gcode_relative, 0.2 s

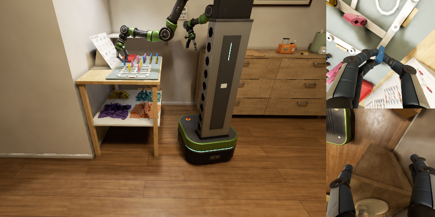R 617 0 868, 2 -6 -100, 94 35 0, 126, tips 0 -75 146, 12 74 147, -12 74 147. L 287 716 836, 4 -11 -99, -27 95 -12, 1, tips 0 10 145, 12 -12 146, -12 -4 145. Base. Camera -1268 636 1188, 87 -15 -48, -17 -99 0

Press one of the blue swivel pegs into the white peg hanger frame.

T1 G91 G1 X-0.4 Y-0.4 Z0.2
T2 G91 G1 X0.0 Y-1.2 Z-3.5 A0.0 B0.0 C0.0 S0.0
T2 M100 (index) 0.0 2.0 -0.8
